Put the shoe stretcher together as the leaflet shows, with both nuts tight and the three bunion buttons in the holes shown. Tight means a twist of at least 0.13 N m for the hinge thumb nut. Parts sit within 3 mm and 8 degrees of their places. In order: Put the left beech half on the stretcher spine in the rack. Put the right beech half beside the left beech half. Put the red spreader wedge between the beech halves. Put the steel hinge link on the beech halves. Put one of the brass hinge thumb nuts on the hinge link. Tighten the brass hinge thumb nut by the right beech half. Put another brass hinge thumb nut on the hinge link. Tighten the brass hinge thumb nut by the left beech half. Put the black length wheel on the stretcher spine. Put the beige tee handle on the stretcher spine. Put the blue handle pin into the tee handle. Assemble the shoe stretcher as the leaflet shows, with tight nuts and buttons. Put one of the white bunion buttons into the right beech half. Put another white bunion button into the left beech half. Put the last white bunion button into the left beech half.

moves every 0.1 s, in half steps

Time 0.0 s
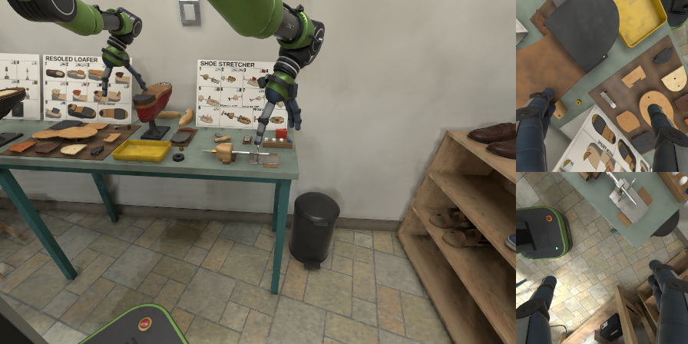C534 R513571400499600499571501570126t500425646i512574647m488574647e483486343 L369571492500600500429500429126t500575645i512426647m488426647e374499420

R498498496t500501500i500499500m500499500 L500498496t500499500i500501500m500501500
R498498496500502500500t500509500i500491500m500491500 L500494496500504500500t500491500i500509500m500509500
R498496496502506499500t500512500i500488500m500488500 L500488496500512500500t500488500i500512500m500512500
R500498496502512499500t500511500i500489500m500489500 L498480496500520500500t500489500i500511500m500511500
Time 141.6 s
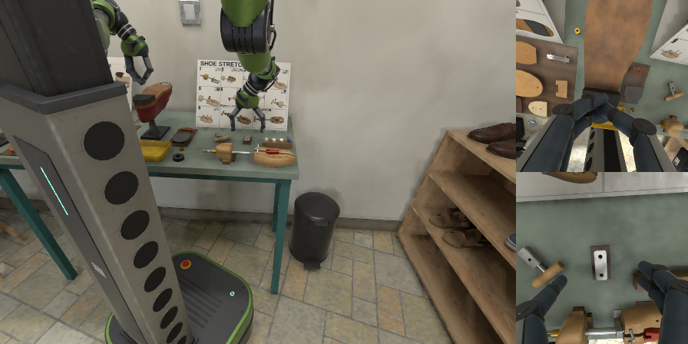C534 R489604479500600501600500497101t500441646i512558646m488558647e493510401 L390561489500600500600500504000t500500642i512500645m488498645e396517406

hold
hold
hold
R501500497t500504500i500494500m500495500
R499504498t500511500i500487500m500488500
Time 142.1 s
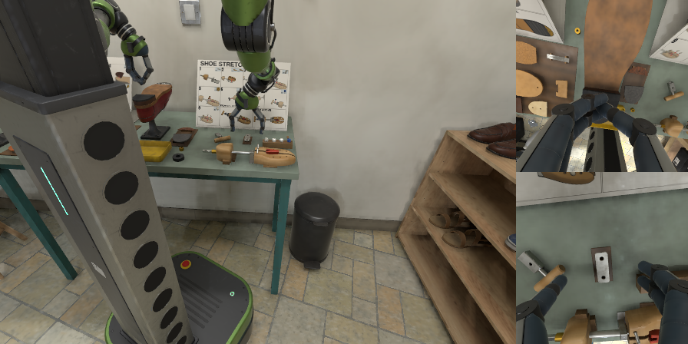C534 R489605479499600501600501495099t500441646i512558646m488558647e493510402 L390561489500600500600500504000t500500642i512500645m488498645e396517406

R500506500t500511500i500487500m500488500
R500508500t500511500i500487500m500488500
R502510499t500511500i500487500m500488500
R501512497t500511500i500488500m500488500
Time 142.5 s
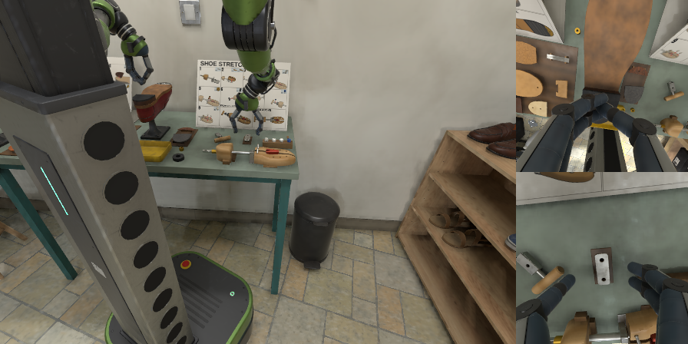C534 R489606479499600501600501495071t500455646i512542646m488543647e494509403 L390561489500600500600500504000t500500642i512500645m488498645e396517406

R501512497t500512500i500488500m500488500
R498512496t500512500i500488500m500488500
R499512498t500511500i500495500m500490500
R499512498t500506500i500495500m500495500
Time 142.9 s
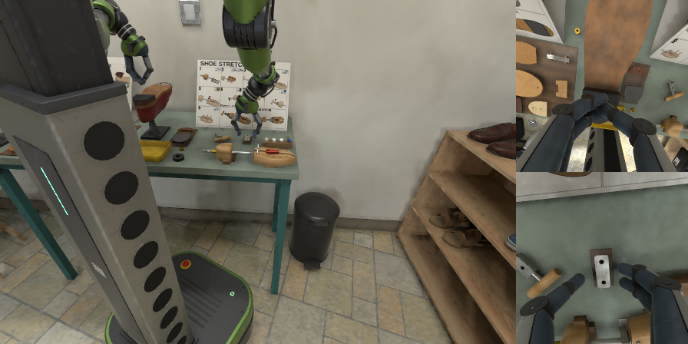C534 R489609479499600501600501495044t500468646i512529646m488530647e494509405 L390561489500600500600500504000t500500642i512500645m488498645e396517406

R500512500t500502499i500499500m500499500
R501512497t500505498i500495499m500496499
R501512497t500502500i500499500m500499500
R502510499t500507499i500496499m500495499
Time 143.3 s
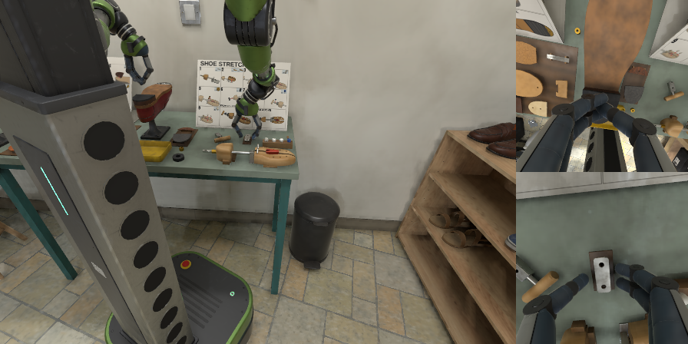C534 R489611479499600501600501495036t500473645i512526646m488526646e494507408 L390561489500600500600500504000t500500642i512500645m488498645e396517406

R500508500t500499501i500501501m500500501
Ri500500501
hold
Rt500499500
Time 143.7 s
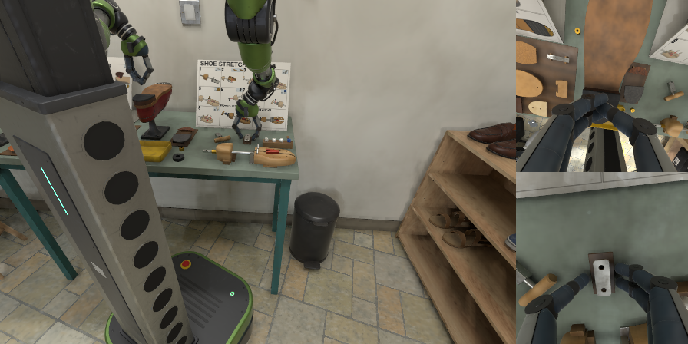C534 R489612480499600501600501495036t500473645i512526647m488526647e495506409 L390561489500600500600500504000t500500642i512500645m488498645e396517406

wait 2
Rt500505500i500494499m500494499
hold
Rm500494499
Rt500505500i500496500m500495500
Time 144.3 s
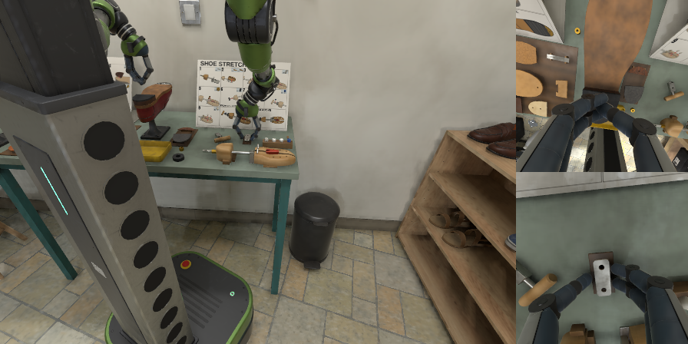C534 R489612480499600501600501495026t500478645i512521646m488521646e495506409 L390561489500600500600500504000t500500642i512500645m488498645e396517406

Rt500505500i500496500m500495500
Rt500505500
Rt500505500i500496500m500495500
Rt500499500i500499500m500499500
Rt500503499i500498500m500497499
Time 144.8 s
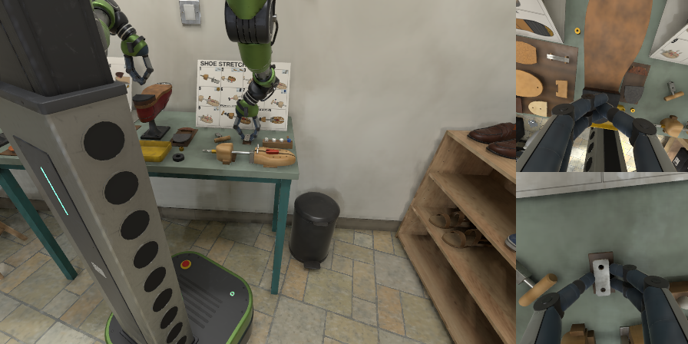C534 R489612480499600501600501495020t500481646i512518647m488518647e495506409 L390561489500600500600500504000t500500642i512500645m488498645e396517406

Rt500508497i500495498m500494498
Rt500512495i500493497m500492497
Rt500511496i500493497
Ri500492497m500491497
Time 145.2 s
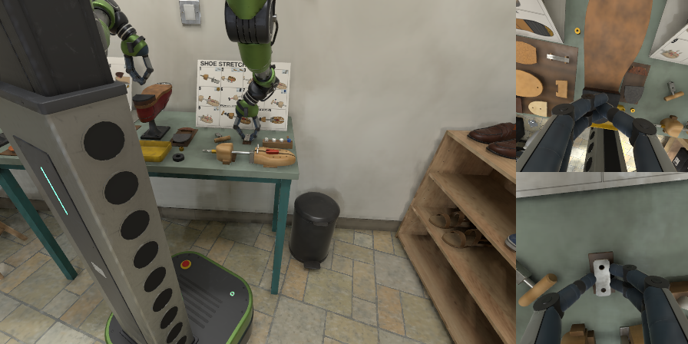C534 R489612480499600501600501495017t500483645i512518646m488517647e495506409 L390561489500600500600500504000t500500642i512500645m488498645e396517406

hold
hold
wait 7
R499488498
R501478497
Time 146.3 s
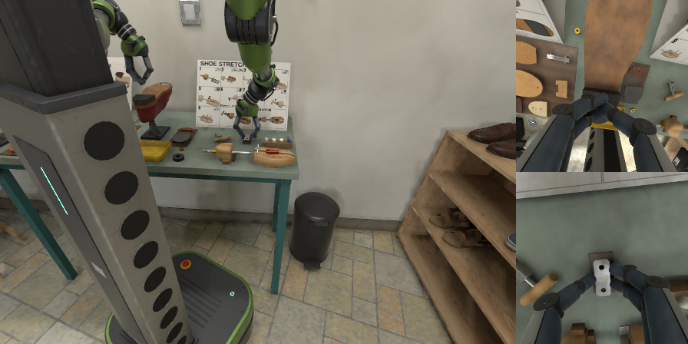C534 R489612480499600501600501495017t500483645i512518646m488517647e495507409 L390561489500600500600500504000t500500642i512500645m488498645e396517406

R503466492
R508458483
R513456472
R517458461
